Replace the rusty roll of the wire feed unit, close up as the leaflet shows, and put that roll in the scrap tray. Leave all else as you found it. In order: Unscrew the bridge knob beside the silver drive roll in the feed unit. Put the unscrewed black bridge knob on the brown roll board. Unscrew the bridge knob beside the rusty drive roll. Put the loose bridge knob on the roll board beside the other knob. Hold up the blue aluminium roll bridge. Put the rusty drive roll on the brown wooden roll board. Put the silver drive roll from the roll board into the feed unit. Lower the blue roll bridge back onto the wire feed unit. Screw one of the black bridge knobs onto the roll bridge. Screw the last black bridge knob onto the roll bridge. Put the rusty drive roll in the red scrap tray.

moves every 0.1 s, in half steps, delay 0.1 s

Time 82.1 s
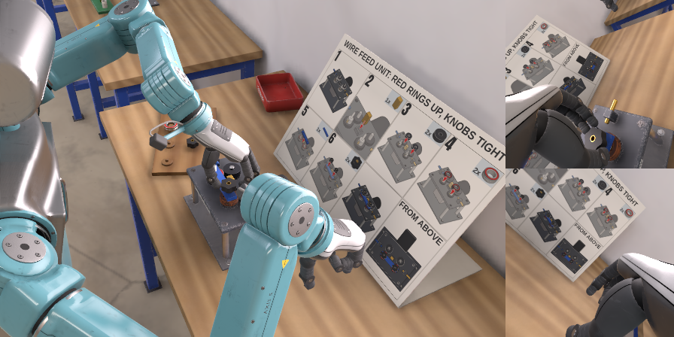C540 R528650363500600500590500544033t515514625i515579626m506544574e482659317 L487660422499600501404499527025t517472623i523433624m506433623e435617498

L504500501500602500500t497509502i501494501m501494502
L502500499500602500500t499505501
L500500500498602501500t500501500m500499500
L500500500498602501500i500501500
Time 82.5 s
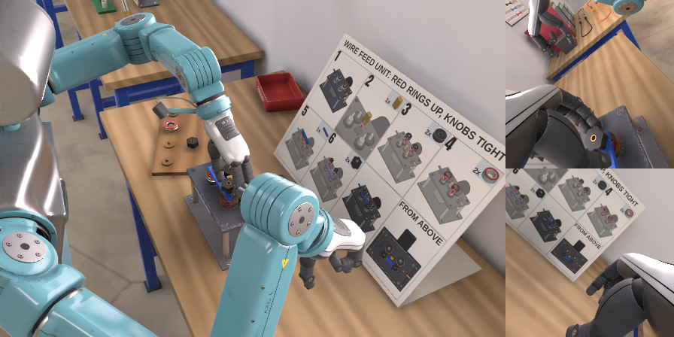C540 R528650363500600500590500544033t515514625i515579626m506544574e482659317 L488660422500600501447499585040t515481625i524426625m507426626e437628500

L500500500499602498500t500493500i500505500m500506500
L500500500499602498500t500494500e536508423
L500502500500602500500t500495500i500505500m500506500e533486407
L502500499502602499500t500495500i500505500m500506500
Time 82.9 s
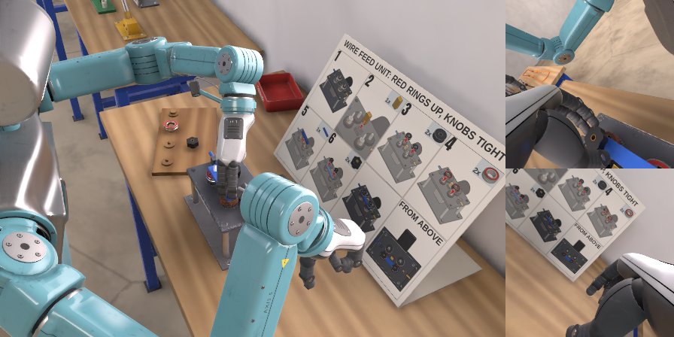C540 R528650363500600500590500544033t515514625i515579626m506544574e482659317 L488660422500600499519501598029t515475625i524431625m507431626e444631485

L499500498502580499500i500505500m500506500
L497500499502540499500t500499500i500501500m500502500
Lt500489497i499504499m500504498
Lt502478493i498508497m499507496
